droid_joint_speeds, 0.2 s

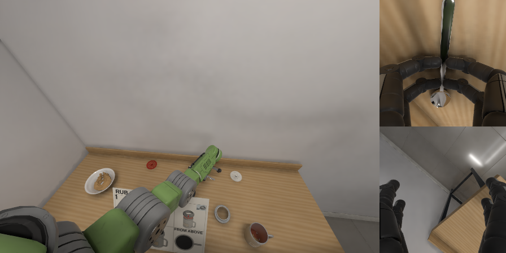R joints 78 63 18 25 145 111 -64, 234 -870 299, 7 -23 -97, -64 74 -22, 126, tips 18 -74 147, 18 74 147, -18 74 147, -18 -74 147. L joints -29 52 -10 34 142 94 166, 581 -31 6, 4 17 -98, -96 29 1, 4, tips 18 11 129, 18 -9 129, -18 -9 130, -18 8 130. Torso joints 844. Base. Head 6 41. Camera 117 4 839, 75 8 -66, 11 -99 0

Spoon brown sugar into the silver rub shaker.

[0.00, 0.00, 0.00, 0.00, 0.00, 0.00, 0.00, 0.00, 0.000, 0.000, 0.000, 0.000, 0.000, 0.000, 0.000, 0.000, 0.000, 0.000, 0.000, 0.000, 0.00, -0.01, 0.00, 0.02, -0.01, 0.01, -0.01, 0.86, 0.000, 0.036, 0.005, 0.000, -0.040, 0.002, 0.000, -0.035, 0.003, 0.000, 0.042, 0.002, 0.000, 0.000, 0.000, 0.00, 0.00, 0.00]
